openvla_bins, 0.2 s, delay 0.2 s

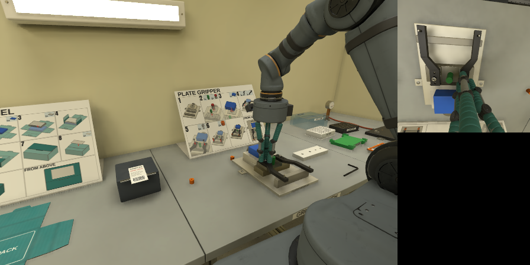R 228 86 646, 4 94 34, -32 34 -89, 15. Base. Camera 1222, -4 -94 -34

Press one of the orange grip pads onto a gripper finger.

116 104 135 159 107 129 92 128 128 128
